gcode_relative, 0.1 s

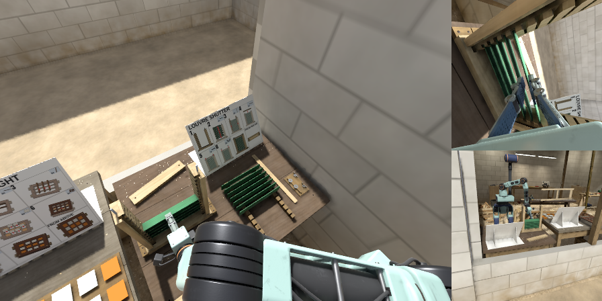R 547 310 179, 86 1 -51, 51 0 86, 12. Base. Camera 225 285 948, 50 -34 -79, -55 -83 1

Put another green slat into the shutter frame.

G91 G1 X-9.7 Y-15.4 Z0.0 A-0.6 B2.7 C-0.2 S12.0
